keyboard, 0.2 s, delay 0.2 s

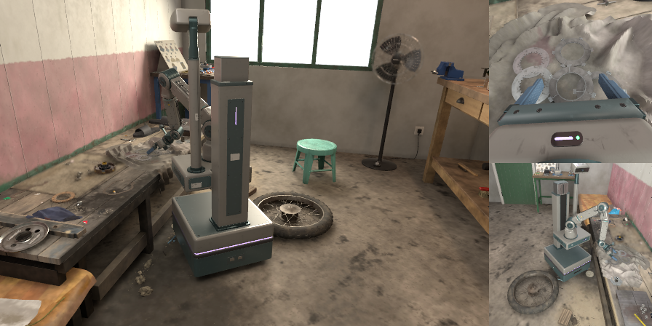R -554 717 2098, -72 62 33, 41 -1 91, 110. Base. Camera 750, 1 35 94, 100 -3 0

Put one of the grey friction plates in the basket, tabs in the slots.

> f1
